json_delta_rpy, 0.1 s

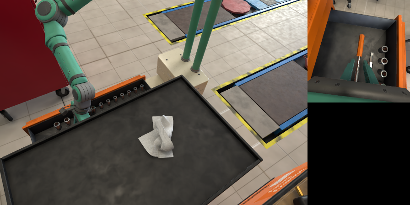R 559 329 662, 34 2 -94, 5 -100 0, 34. Camera 506 898 1583, -33 -48 -81, -87 50 6

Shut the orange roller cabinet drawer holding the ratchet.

{"arm": {"position": {"x": -0.9, "y": -4.4, "z": 22.8}}}
